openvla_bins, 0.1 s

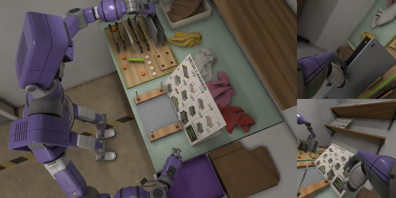R 110 263 1156, 14 -21 97, 52 -81 -26, 34, tips 15 23 124, 24 71 125, 6 71 125, -10 40 66. L -2 -507 1500, -7 3 100, -93 35 -7, 0, tips 15 -42 122, 24 -55 124, 1 -55 122, -10 -42 57. Base. Camera 1414, -5 -35 -94

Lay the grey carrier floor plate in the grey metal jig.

128 128 128 128 128 128 89 128 128 128 128 128 128 128 128 128 128 128 128 127 126 114 130 127 129 0 128 128 128 128 128 128 128 128 128 128 128 128 128 128 128
